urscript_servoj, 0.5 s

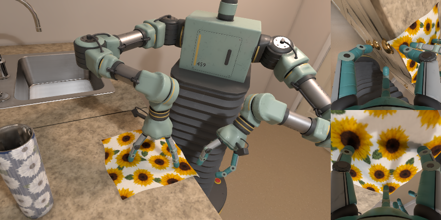R joints 88 27 -93 108 -126 105 92, 459 -89 14, 0 0 -100, -71 71 0, 142, tips 0 -82 147, 71 41 147, -71 42 147. L joints 63 45 -74 136 -156 89 17, 436 85 13, 41 -41 -82, 58 -58 57, 69, tips 0 43 147, 37 -21 147, -37 -21 147. Torso joints 369. Camera 947 63 547, -79 -22 -58, -33 94 10
servoj([1.5340, 0.4783, -1.6231, 1.8787, -2.2056, 1.8278, 1.6122]) # right
rq_move(0) # right
set_thumb([0.000, -0.082, 0.147]) # right
set_index([0.071, 0.041, 0.147]) # right
set_middle([-0.071, 0.042, 0.147]) # right
servoj([1.0996, 0.7826, -1.2922, 2.3740, -2.7176, 1.5501, 0.2972]) # left
rq_move(131) # left
set_thumb([0.000, 0.043, 0.147]) # left
set_index([0.037, -0.021, 0.147]) # left
set_middle([-0.037, -0.021, 0.147]) # left
set_torso([0.369])

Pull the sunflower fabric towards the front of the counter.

servoj([1.6448, 0.4240, -1.6520, 2.0551, -2.2731, 1.9538, 1.7764]) # right
rq_move(31) # right
set_thumb([0.000, -0.069, 0.147]) # right
set_index([0.060, 0.035, 0.147]) # right
set_middle([-0.061, 0.035, 0.147]) # right
servoj([1.0997, 0.7830, -1.2924, 2.3767, -2.7193, 1.5517, 0.2985]) # left
rq_move(130) # left
